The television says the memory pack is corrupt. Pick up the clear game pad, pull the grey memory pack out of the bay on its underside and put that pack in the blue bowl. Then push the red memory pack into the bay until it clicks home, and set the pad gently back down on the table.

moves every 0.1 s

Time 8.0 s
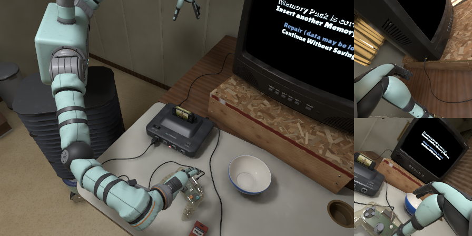C547 R504664338522588541576458550080t513490603i518589604m503590605e424650352 L509608496500600500402500479080t513510603i518411604m503411605e443572554

R499514501e502518499 Le504513498
R499512501e502515499 Le504512497
R498511501e502514500 Le504511497
R498509501e502513500 Le504510497
R498509501e502511500 L499500501e504510497
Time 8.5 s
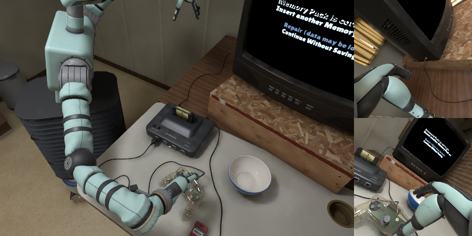C547 R504671338522588541575458550080t513490603i518589604m503590605e424658351 L509608496500600500402500479080t513510603i518411604m503411605e444577553

R499508501500500499500e502510500 Le504509498
R499506501e502508500 Le503507498
R498504501e502506499
R499502501e503505500 L499500501
R499501501e503503500 L499501501
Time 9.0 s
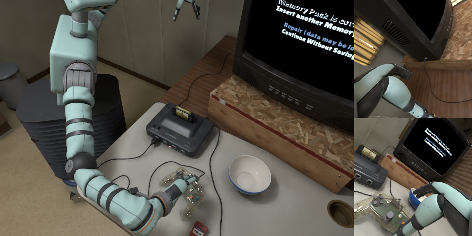C547 R504674338523588541575457550080t513490603i518589604m503590605e423663351 L509608496500600500402500479080t513510603i518411604m503411605e445580553

hold
hold
R499500500501500500500 L498499501
R504502499503499502500
R509504498506497504500
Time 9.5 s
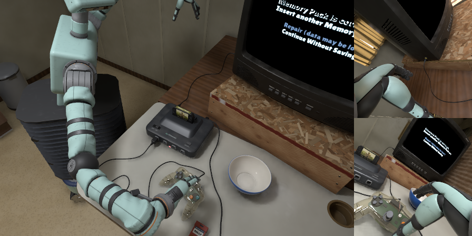C547 R505675338521587545575457550080t513490603i518589604m503590605e425662351 L509608496500600500402500479080t513510603i518411604m503411605e445581553

R513509498508496505500e539491508
R515514500508496505500e546492513
R511519508505497504500e530503513
R506523515
R503522516
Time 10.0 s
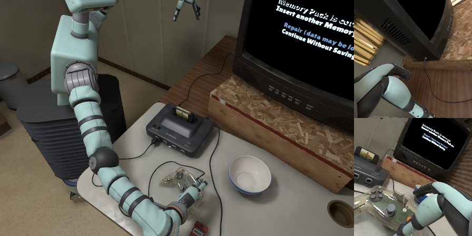C547 R512686342513583554575456549080t513490603i518589604m503590605e440662356 L509608496500600500402500479080t513510603i518411604m503411605e445581553

R501517514
R500511510
R500506506
R500502503
hold
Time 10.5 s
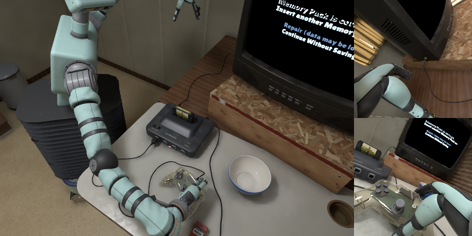C547 R512691345513583554575456549080t513490603i518589604m503590605e438668358 L509608496500600500402500479080t513510603i518411604m503411605e445581553

hold
Rt500502501i500497501m500497500
Rt500508501i500492501m500492500
Rt500511501i500499500m500488500
Rt500512500i500502499m500488500
Rt500509500i500503499m500493500
R498498501t500508501i500490502m500499500
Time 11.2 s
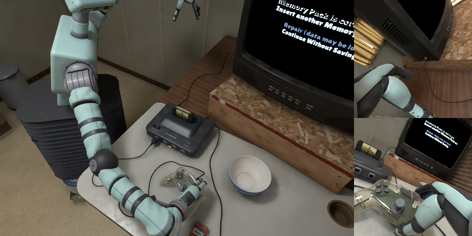C547 R512691345513583554575456549070t513500604i518588604m503580605e438668358 L509608496500600500402500479080t513510603i518411604m503411605e445581553

Rt501520501i499480503m500494500
Rt502533497i499473501m500489499
Rt502534497i499478501m500487500
R498495501t502536495i500478500m500486499 L498499498
R498490502501500500500 L497499494499501500500
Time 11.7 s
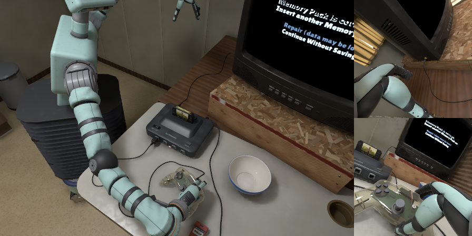C547 R512690345513583554575457549064t512501605i517579606m503579605e438668357 L509609495500600500402500479080t513510603i518411604m503411605e445581553

R498480504501501500500 L495498489498502500500
R497470508501501501500i499480500 L493499485498502501500
R495464514501502503500 L491499482498503501500
R494461520502503504500 L492499481497503501500
R492458526503504505500 L492499480497503501500
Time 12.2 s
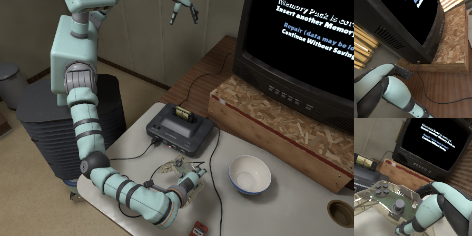C547 R511676351511583555579459546064t512502605i517578606m503579605e431667354 L506609486498600496401497484080t513510603i518411604m503411605e446580548

R492455530503505506500 L492499479497503501500
R492456530503505506500 L491499479497503501500
R492458529504505506500 L492499479497503501500
R491457530504505506500t504536495e494486494 L492499480497503501500
R491457532504505507500 L492498480498503501500
